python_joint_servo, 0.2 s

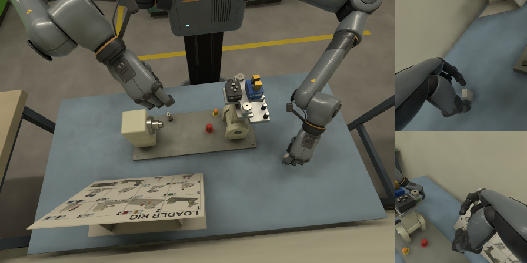R joints 93 97 -76 109 -58 55 -162, 505 -152 347, -13 35 -93, 94 34 0, 17, tips 17 23 107, 26 69 109, 6 44 75, -13 40 66. L joints 49 75 -67 106 59 -35 31, 621 245 35, 3 -2 -100, -90 43 -4, 19, tips 17 -22 123, 26 -70 125, 6 -44 75, -13 -40 67. Torso joints 555. Base. Camera 792 -74 752, -40 -1 -92, 10 99 -5
right.servo_j([1.620, 1.687, -1.334, 1.896, -1.020, 0.965, -2.833])
right.gripper.move(0.017)
right.move_thumb(0.017, 0.023, 0.107)
right.move_index(0.026, 0.069, 0.109)
right.move_middle(0.006, 0.044, 0.075)
right.move_ring(-0.013, 0.040, 0.066)
left.servo_j([0.859, 1.301, -1.177, 1.857, 1.038, -0.615, 0.532])
left.gripper.move(0.019)
left.move_thumb(0.017, -0.022, 0.123)
left.move_index(0.026, -0.070, 0.125)
left.move_middle(0.006, -0.044, 0.075)
left.move_ring(-0.013, -0.040, 0.067)
torso.move(0.555)
base.move(0.000, 0.000, 0.000)

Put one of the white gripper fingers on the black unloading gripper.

right.gripper.move(0.016)
right.move_middle(0.006, 0.044, 0.074)
right.move_ring(-0.013, 0.040, 0.067)
left.servo_j([0.851, 1.291, -1.179, 1.848, 1.025, -0.608, 0.536])
left.move_thumb(0.017, -0.021, 0.123)
